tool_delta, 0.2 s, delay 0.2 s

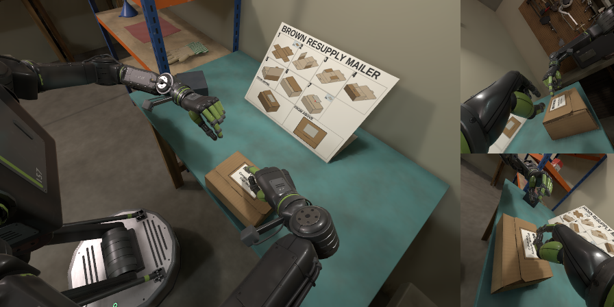R 89 506 255, -8 95 30, -26 -31 91, 0, tips 33 78 94, 29 110 122, 6 40 64, -10 38 59, -22 38 54. L -27 449 396, 55 61 -57, -49 79 38, 6, tips 15 -31 124, 15 -61 126, 7 -43 74, -10 -40 66, -21 -39 59. Base. Camera 591, 2 80 59, 100 -3 0

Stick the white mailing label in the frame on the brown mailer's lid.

R458436448500500500500t500500501i500500500m500499501r500500500l500500500 L500500501500500500499t500500500i500500500m500500500r500500500l501500500 B500500500
